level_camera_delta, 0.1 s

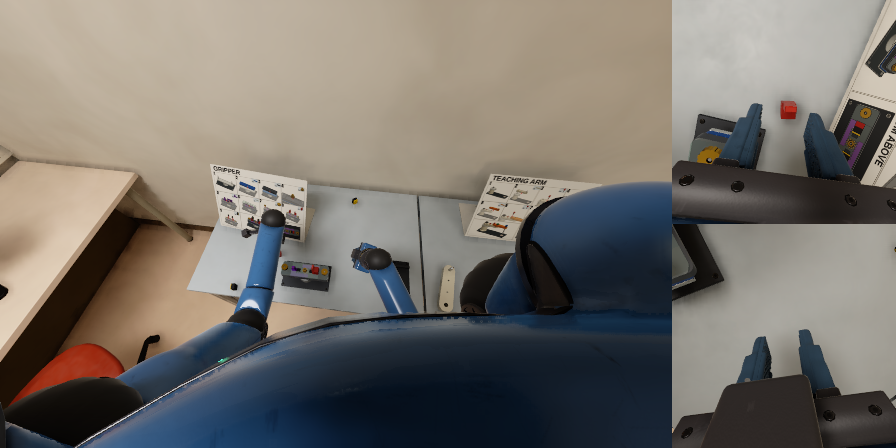R 84 821 328, -17 89 43, 34 -35 87, 31. L -260 828 369, -27 96 3, 4 -2 100, 44. Base. Head -16 60. Camera 948, 0 87 50, 100 0 0

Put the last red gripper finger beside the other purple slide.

R502501501501500499500 L521519513499490498500 B500500500
